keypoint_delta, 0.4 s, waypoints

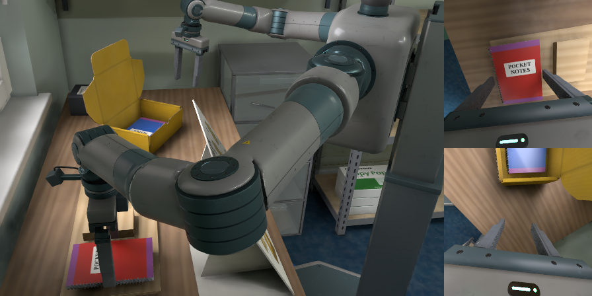R -111 583 1497, -10 99 4, -84 -10 54, 70. L -212 656 681, 0 100 0, -16 0 99, 128. Base. Camera 1492, 1 50 87, 100 -3 0

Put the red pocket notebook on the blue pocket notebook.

R500500500500500500500500500 L500511499 B500500500
